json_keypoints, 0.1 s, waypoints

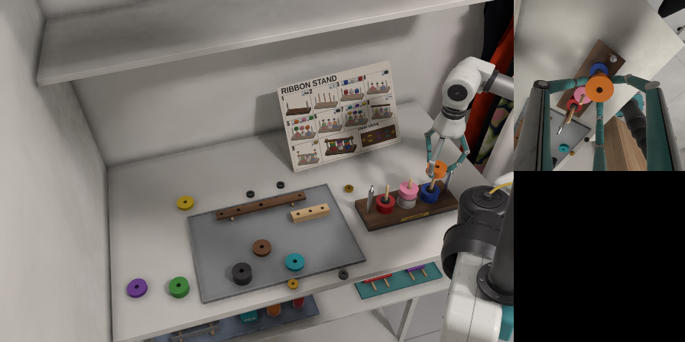R 184 -514 162, 0 0 -100, -73 68 0, 49, tips 0 -30 199, 27 16 199, -27 16 199. Base. Camera 167 563 1133, 36 -62 -70, -89 -45 -7
{"arm": {"points": [183.5, -513.2, 282.2, 209.1, -537.0, 162.3, 158.6, -490.1, 162.0], "thumb": [0.0, -30.4, 198.6], "index": [26.5, 15.5, 199.0], "middle": [-26.7, 16.4, 198.8]}, "base": [0.0, 0.0, 0.000]}

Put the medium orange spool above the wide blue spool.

{"arm": {"points": [183.9, -515.2, 266.3, 204.3, -533.2, 146.4, 165.1, -496.7, 146.2], "thumb": [0.0, -16.4, 195.6], "index": [7.3, 4.5, 193.0], "middle": [-8.1, 4.0, 193.7]}, "base": [-0.4, -0.1, 0.000]}
